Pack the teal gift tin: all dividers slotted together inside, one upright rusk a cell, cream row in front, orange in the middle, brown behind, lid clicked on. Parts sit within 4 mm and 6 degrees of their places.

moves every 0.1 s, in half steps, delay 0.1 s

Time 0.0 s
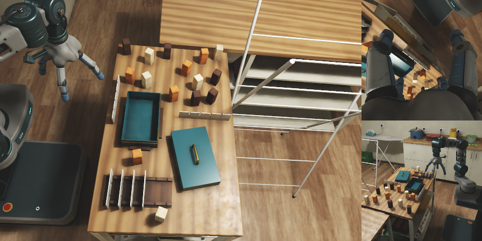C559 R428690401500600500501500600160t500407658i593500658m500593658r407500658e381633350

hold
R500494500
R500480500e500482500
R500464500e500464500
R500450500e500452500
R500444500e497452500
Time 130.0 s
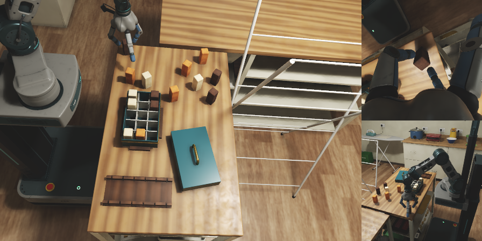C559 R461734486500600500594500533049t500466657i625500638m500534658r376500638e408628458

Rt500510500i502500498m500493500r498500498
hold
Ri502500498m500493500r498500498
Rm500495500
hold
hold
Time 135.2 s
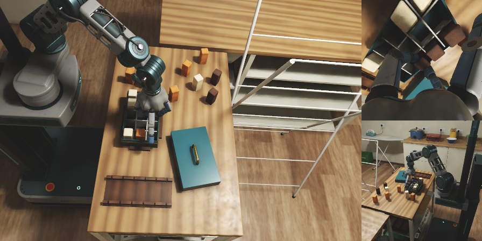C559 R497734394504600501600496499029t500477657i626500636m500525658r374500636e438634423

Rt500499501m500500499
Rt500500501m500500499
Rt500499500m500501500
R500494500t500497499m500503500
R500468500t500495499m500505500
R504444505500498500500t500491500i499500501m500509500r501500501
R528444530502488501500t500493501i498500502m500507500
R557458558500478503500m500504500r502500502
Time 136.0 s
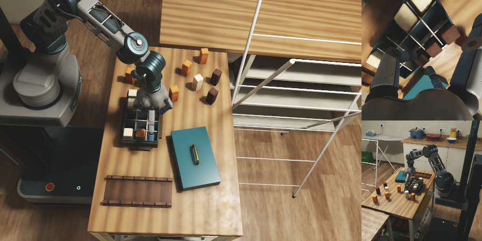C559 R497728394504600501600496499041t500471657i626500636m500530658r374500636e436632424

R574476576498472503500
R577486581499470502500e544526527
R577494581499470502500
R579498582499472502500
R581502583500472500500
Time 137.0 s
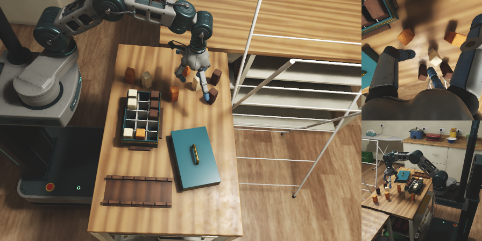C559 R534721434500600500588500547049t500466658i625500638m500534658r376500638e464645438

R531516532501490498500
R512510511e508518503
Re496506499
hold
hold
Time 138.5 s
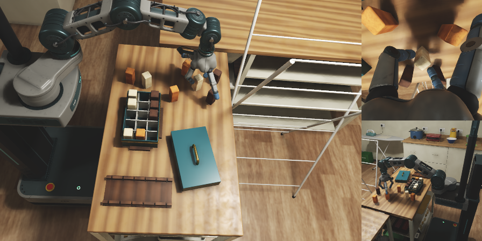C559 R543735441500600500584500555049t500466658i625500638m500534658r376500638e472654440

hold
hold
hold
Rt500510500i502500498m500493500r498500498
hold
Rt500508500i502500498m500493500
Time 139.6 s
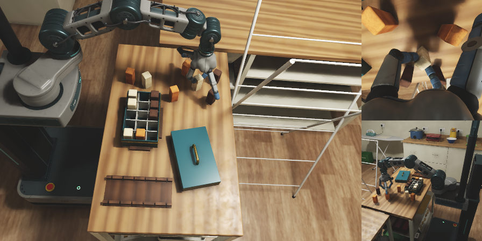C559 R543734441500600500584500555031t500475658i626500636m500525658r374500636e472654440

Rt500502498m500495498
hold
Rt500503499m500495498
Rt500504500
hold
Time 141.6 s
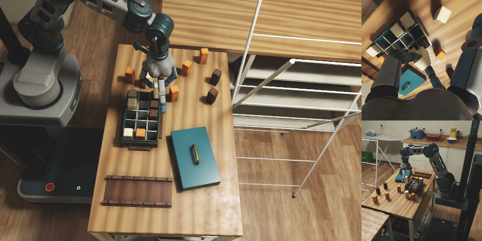C559 R497711410501600500599499517029t500476658i626500636m500524658r374500636e432628433

R408502436499520502500
R415502441499518502500
R425504450499514502500
R447506464499510502500
R476506482
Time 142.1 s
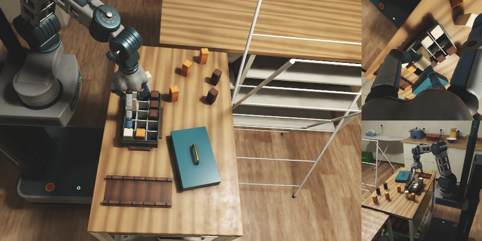C559 R476711395501600500600499501029t500476658i626500636m500524658r374500636e418622430

hold
hold
hold
R500500500
hold
R501502498502500501500
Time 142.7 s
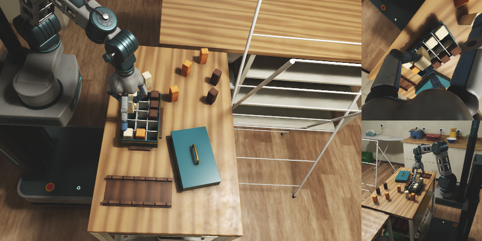C559 R474712394500600500600500500029t500476658i626500636m500524658r374500636e416622430

R502508497503500502500
R505518494505502504500
R505536496
R504554498e527502493
R500564500
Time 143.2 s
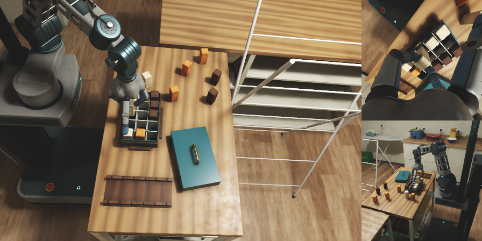C559 R475718393498600502600502499029t500476658i626500636m500524658r374500636e420623428

R500566500
R497560500
R497548500
R500532500
R500514500
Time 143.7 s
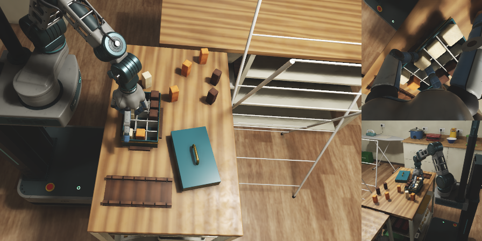C559 R475733393498600502600502499029t500476658i627500636m500524658r374500636e426626425

R500504500
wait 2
Rt500500499m500501500
Rt500501500m500501500
Rt500498500m500502500
R500494500t500496500m500504500
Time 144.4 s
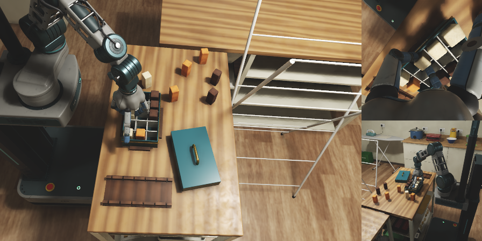C559 R475734393499600502600501499031t500475658i627500636m500525658r374500636e427626425

R500468500t500489500i499500501m500509500r501500501
R506442505500504500500t500491500m500508500
R528442533501518498500t500495500i498500502r502500502
R556460563503530500500m500502500
R572478582503536500500
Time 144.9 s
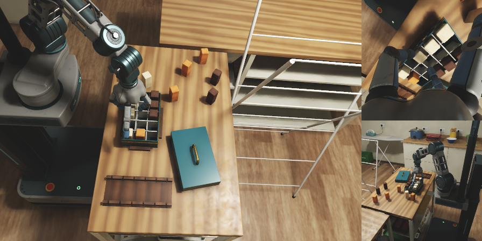C559 R477724396500600502600501494049t500465658i626500636m500534658r375500637e424624428

R574488586503540500500
R574494586503540500500
R574498586504538498500
R575500587504538498500e538520520
R575500587502540497500e541524522
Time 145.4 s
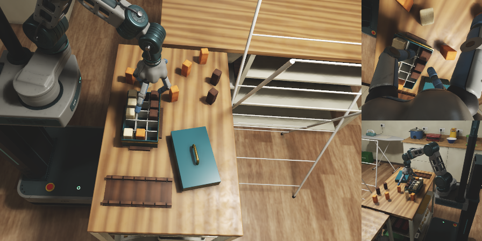C559 R496721418500600504592501460049t500466658i625500638m500534658r376500638e433625434

R575500587502540497500e544524525
R575500587502538497500e546522526
R577500585502538497500e552530528
R575500587502538497500
R575502587504538495500
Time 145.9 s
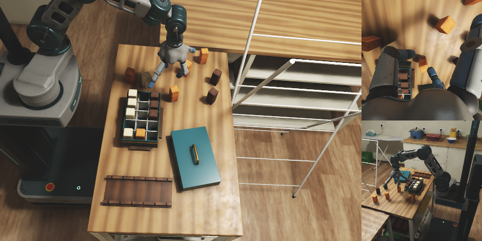C559 R515721440503600504572501430049t500466658i625500638m500534658r376500638e445632441

R577502585504540495500
R577502585502540494500
R575502587501538496500
R575504587501538496500
R575508584502538497500
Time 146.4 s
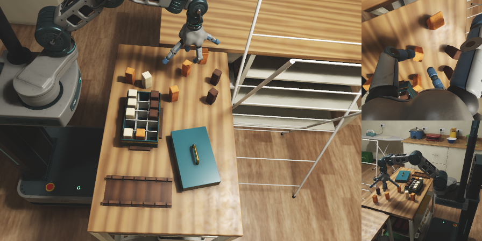C559 R535721463507600503543500410049t500466658i625500638m500534658r376500638e460642450

R569516575502534497500
R557520561501526496500
R534516535501516496500
R513508512
R503502500
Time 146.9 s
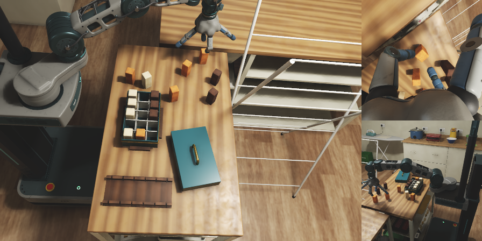C559 R550724481509600501518500402049t500466658i625500638m500534658r376500638e475656457

hold
hold
hold
hold
hold
R501522496
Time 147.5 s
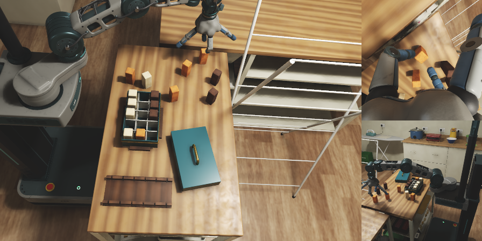C559 R550725481510599502517500402049t500466658i625500638m500534658r376500638e475656457

R500542493e502518501
R499548494
R500538500
R500522500
R500512500
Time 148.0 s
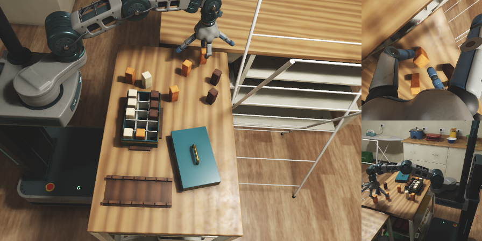C559 R550733480510599502517500402049t500466658i625500638m500534658r376500638e475660457

hold
hold
R501498498500502500500
hold
hold
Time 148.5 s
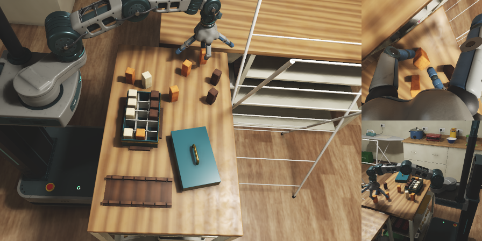C559 R550734480510599502517500401049t500466658i625500638m500534658r376500638e475660457

Rt500510499i502500498m500493500r498500498
hold
Rt500508500i502500498m500492500r498500498
Rm500494499
hold
Rm500498500
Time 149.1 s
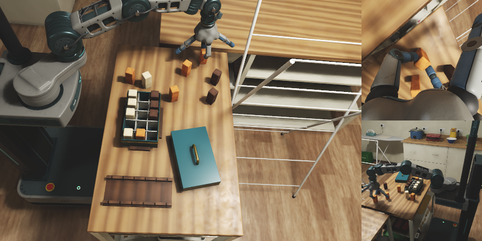C559 R550734480510599502517500401032t500475658i626500636m500526658r374500636e475660457

R498500499t500502499m500497500
Rm500496500
Rt500503498m500496499
Rt500503498m500495498
hold
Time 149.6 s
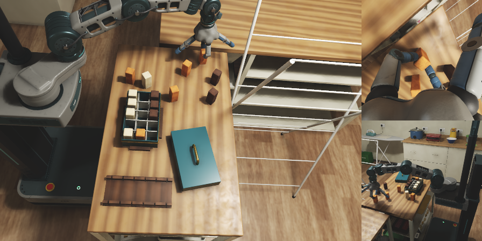C559 R550734480510599502517500401030t500475657i626500636m500525658r374500636e475660457

R500500500t500503499m500495497
hold
R500484500
R498458499
R490430490500502500500
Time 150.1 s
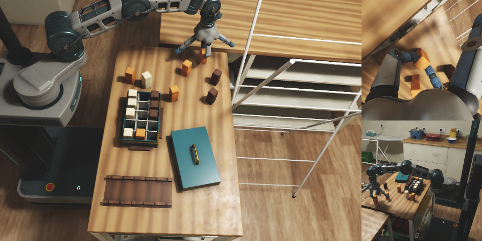C559 R550734480510599502517500401030t500476657i626500636m500524657r374500636e475660457

R476414478500504500500
R461414462500506500500
R446428446e439438483
R434446435499504502500
R426462429499506502500
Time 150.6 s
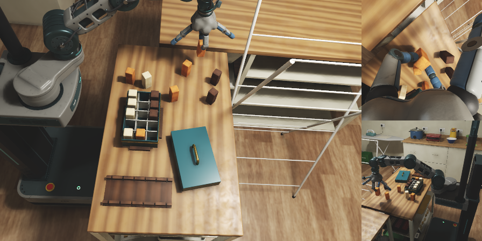C559 R543714473511599502514500401029t500476657i627500636m500524657r374500636e466646454

R422476424499506502500
R420488422499506502500
R420494422499506502500
R420498422499506502500
R420500422499506504500
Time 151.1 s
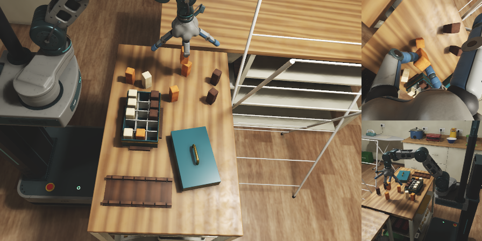C559 R523708453511599501509500400029t500476657i627500636m500524657r374500636e445632447

R420500422
R420502422499506502500
R420502422499506502500
R420504422499506502500
R423506422
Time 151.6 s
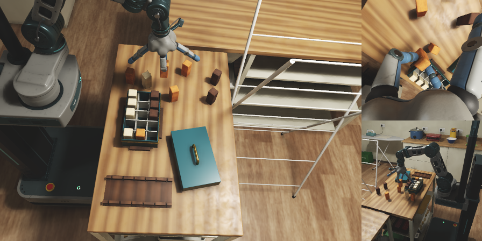C559 R502708433511599501504501400029t500476657i627500636m500524657r374500636e426623441

R427510430499504502500
R437516440499506502500e462496487
R456516458
R478512479
hold
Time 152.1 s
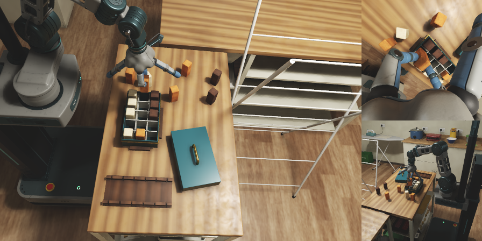C559 R485711417511599501500501400029t500476657i627500636m500524657r374500636e415620437

hold
hold
hold
hold
R502508497499500502500
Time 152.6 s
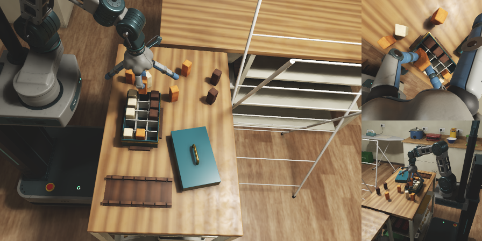C559 R485712416510599500500500400029t500476657i627500636m500524657r374500636e414620437

R505520494497500500500
R505538496
R503554500
R500564500
R500568500
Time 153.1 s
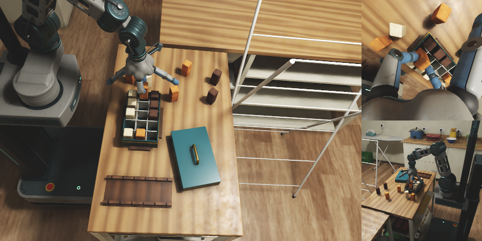C559 R485721415510600499500499400029t500476657i627500636m500524657r374500636e418622436

R500560500
R500548500
R498530499
R498514499
R500504500
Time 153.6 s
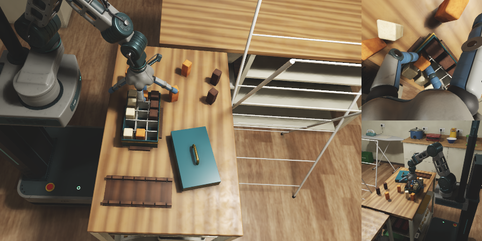C559 R485734415510600499500499400029t500476657i627500636m500524657r374500636e424625434

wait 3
Rt500500501m500500501
Rt500501500m500499500
Rt500498500m500502500
R500494500t500496499m500504499
R500468500t500491499i499500501m500509499r501500501
R509444501500496500500t500492500m500508500
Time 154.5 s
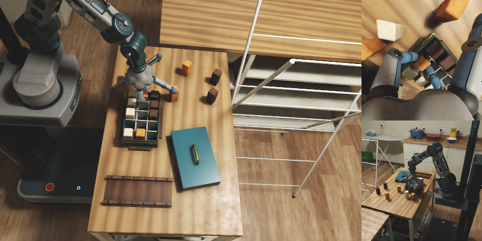C559 R485733416510599499500499400033t500474657i627500636m500526657r374500636e424625434

R543448512499484504500i498500502r502500502
R583468526500474510500e563526501
R607488533501468513500
R609498534500466510500
R599504530500470507500
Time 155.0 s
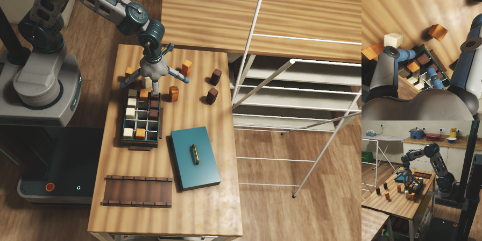C559 R499723420505600500516499401049t500466657i625500637m500534657r375500638e433627436

R581506524501476506500
R547506514
R516504505500496500500
hold
hold
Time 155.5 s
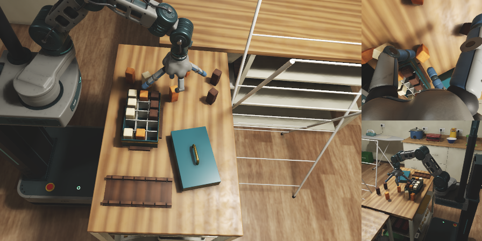C559 R516725425499600500533500406049t500466657i625500638m500534657r376500638e450634436

hold
R500524497501496498500
R499544494500494497500
R501548496
R500538500
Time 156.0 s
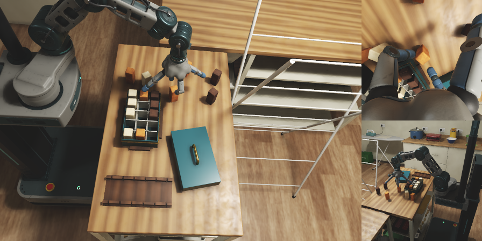C559 R516729425500600500535500406049t500466657i625500638m500534657r376500638e450635435

R500524500
R500512500
hold
Rr501500501
hold
